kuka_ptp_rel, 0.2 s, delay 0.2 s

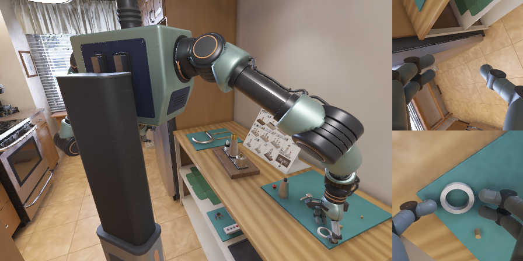R joints -34 59 72 71 -49 -35, 209 -618 883, 0 0 -100, 96 26 0, 51, tips 0 -35 132, 12 33 132, -12 33 133. L joints -22 19 120 1 -55 21, 458 326 1036, 69 13 -72, -71 -8 -70, 60, tips 0 39 145, 12 -38 147, -12 -38 146. Torso joints 940. Base. Camera -434 -426 1498, 84 40 -37, 42 -91 -5

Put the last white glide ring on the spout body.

R: PTP_REL {A1 0.15, A2 -0.26, A3 -0.20, A4 -0.18, A5 0.00, A6 -0.17}
R: GRIP(50.8)
